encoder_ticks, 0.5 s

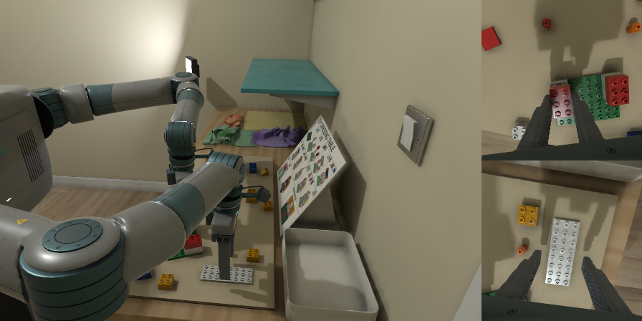R joints 90 25 -94 93 -91 86 -107, 633 -89 834, 0 0 -100, -9 -100 0, 68. L joints 95 29 -100 118 -89 82 -74, 505 86 843, 0 0 -100, 30 -95 0, 31. Torso joints 607. Base. Camera 658 -642 1384, 1 90 -44, 100 0 2
3072,2329,977,3106,1017,3024,835,68,3131,2377,915,3388,1032,2975,1207,31,607,0,0,2048

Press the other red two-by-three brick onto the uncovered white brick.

3072,2329,977,3106,1017,3024,834,68,3115,2378,905,3386,1012,2967,1207,20,607,0,0,2048
